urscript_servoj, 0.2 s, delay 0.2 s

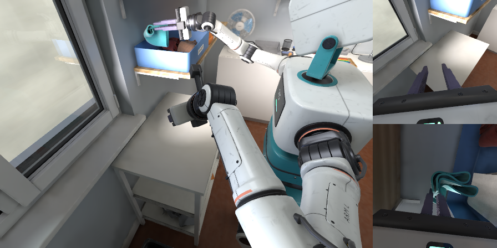R joints 79 46 -46 92 -147 57 128, 728 -306 1313, 99 1 -12, -12 0 -99, 10. L joints 139 68 -114 131 -80 51 25, 447 142 1162, 55 -49 -67, -67 -75 0, 44. Torso joints 376. Base. Camera 254 578 1545, 27 -70 -66, -94 -34 -2
servoj([1.3812, 0.8052, -0.8053, 1.6132, -2.5663, 0.9973, 2.2403]) # right
rq_move(235) # right
servoj([2.4309, 1.1796, -1.9843, 2.2828, -1.3947, 0.8882, 0.4314]) # left
rq_move(167) # left
set_torso([0.376])
set_base([0.000, 0.000, 0.0000])

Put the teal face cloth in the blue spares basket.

servoj([1.3866, 0.8213, -0.7972, 1.5482, -2.5129, 0.9636, 2.1760]) # right
rq_move(243) # right
set_base([0.000, 0.000, 0.0004])
